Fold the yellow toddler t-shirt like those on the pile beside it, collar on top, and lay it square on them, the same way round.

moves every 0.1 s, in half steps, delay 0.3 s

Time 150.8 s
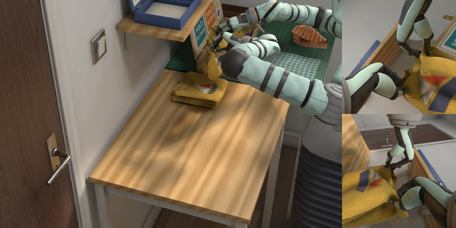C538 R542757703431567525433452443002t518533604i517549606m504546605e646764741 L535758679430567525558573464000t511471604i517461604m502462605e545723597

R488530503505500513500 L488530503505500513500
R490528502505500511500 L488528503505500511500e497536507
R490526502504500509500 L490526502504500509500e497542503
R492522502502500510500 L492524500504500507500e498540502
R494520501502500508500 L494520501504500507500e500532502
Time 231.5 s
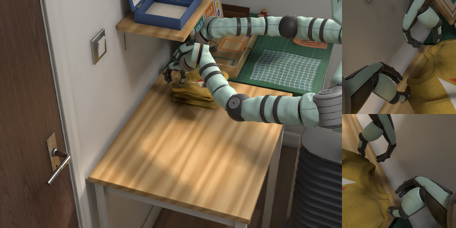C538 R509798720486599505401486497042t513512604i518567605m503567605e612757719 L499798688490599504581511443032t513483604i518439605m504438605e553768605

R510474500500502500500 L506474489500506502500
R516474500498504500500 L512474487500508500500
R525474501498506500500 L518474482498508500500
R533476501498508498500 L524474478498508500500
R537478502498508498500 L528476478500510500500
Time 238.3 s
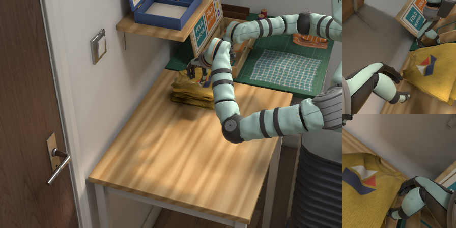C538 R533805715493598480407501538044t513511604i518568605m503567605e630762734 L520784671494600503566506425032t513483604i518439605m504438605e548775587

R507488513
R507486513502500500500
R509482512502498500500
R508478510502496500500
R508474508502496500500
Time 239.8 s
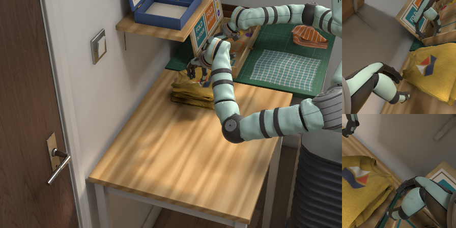C538 R539791721495599487404499529044t513511604i518568605m503567605e635754739 L520784671494600503566506425032t513483604i518439605m504438605e548775587

R509484494504498499500
R505490497
R503494497
hold
hold
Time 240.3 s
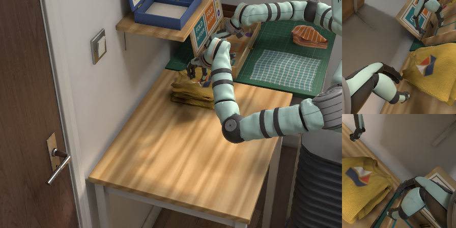C538 R541788721496599491404499528044t513511604i518568605m503567605e637751740 L520784671494600503566506425032t513483604i518439605m504438605e548775587

R510492498502498500500t500497500i500502500m500503500 L508494490t500503500i500497500m500497500
R520486496503496497500t500492500i500508500m500508500 L514490481500500498500t500509500i500491500m500492500
R525484494505496497500t500486500i500513500m500514500 L517488474t500514500i500486500m500486500
R529482494506496499500t500483500i500517500m500517500 L520488469499500496500t500517500i500483500m500483500
R531480493506494499500t500485499m500515500 L523486466497498497500t500518500i500482500m500482500
R535480492505494497500i500508499 L523484464497498497500t500516499m500485500
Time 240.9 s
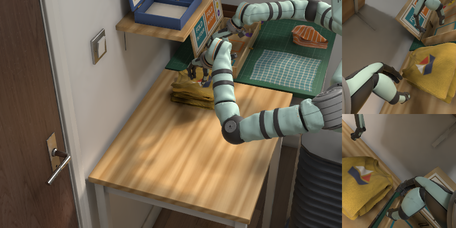C538 R544786720497600492403499526053t512507605i518572605m503572605e639750741 L522783669494600503566506425041t513487604i518433605m504433606e548776585

R538480494505494497500i500503499 L524486460497498495500i500492498
R540480493505494497500 L527488455497498495500i500497499
R541482493505494497500 L529488453499498496500
R541484493503494497500 L528488451499498496500
R544486495500492498500 L528488451497496495500
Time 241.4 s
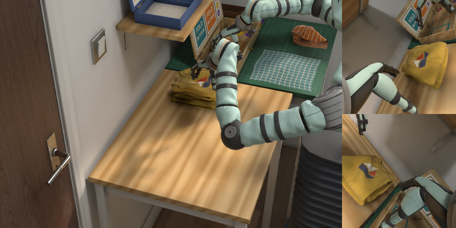C538 R553782719499600498402500521081t512490603i518588605m503589605e646746744 L528780659498600501568502426080t513509603i518413605m504411606e546775577

R544488494500492498500 L528490449497496495500
R544488494499494496500 L530492448497496495500e497494460
R542488495499494496500 L530492448497496495500
R540490495499494496500 L527492447497496497500
R540490495499494496500 L526492449499496496500
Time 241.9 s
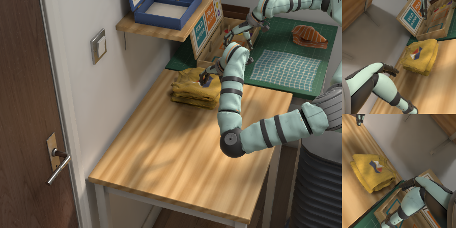C538 R565779718501600500401501514081t512490603i518588605m503589605e655742747 L535778646501600500570499428080t513511603i518411604m504411606e545774566

R538492494497494497500 L526494451499496496500
R536492494497494497500 L524494452497496497500
R534492495499494496500 L523494454497496497500e504486460
R532494497499496496500 L522494458499496496500e506490464
R528496496497496497500 L518496461499496496500e507488466
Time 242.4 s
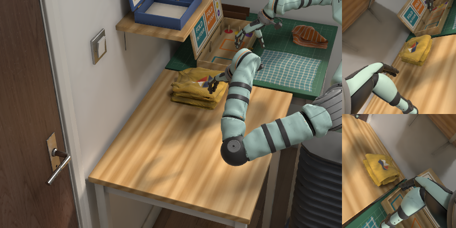C538 R575777717503600499400504509081t512490603i518588605m503589605e665738748 L543777632503600499572497431080t513511603i518411604m504411606e545769552

R524496497 L517496466498496498500e506488470
R520496498500498498500 L514498470498496498500
R516496497500498498500 L511496477
R510496498500498498500 L507498486
L503498495
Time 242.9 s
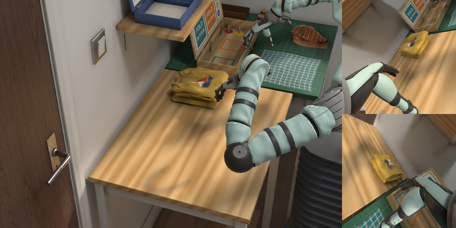C538 R583776716506600498400506505081t512490603i518588605m503589605e671735748 L548776622505600498575495434080t513511603i518411604m504411606e547765542

R502498500
hold
hold
hold
hold
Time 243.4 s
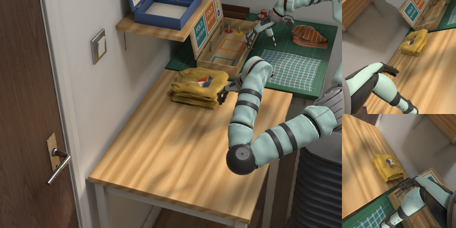C538 R584776716507600498400507504081t512490603i518588605m503589605e672735748 L549776620506600497575494435080t513511603i518411604m504411606e547765541

hold
hold
hold
hold
hold
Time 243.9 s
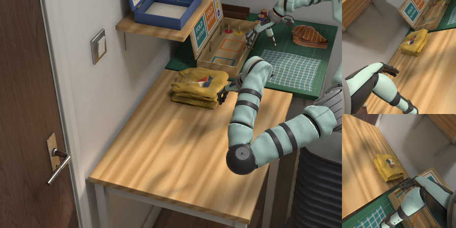C538 R584776716507600498400507504081t512490603i518588605m503589605e672735748 L549776619506600497575494435080t513511603i518411604m504411606e547765541

hold
hold
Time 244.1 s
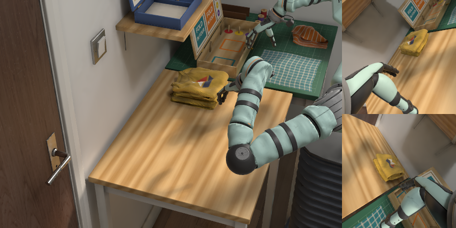C538 R584776716507600498400507504081t512490603i518588605m503589605e672735748 L549776620506600497575494435080t513511603i518411604m504411606e547765541

hold
hold
hold
hold
hold
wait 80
done
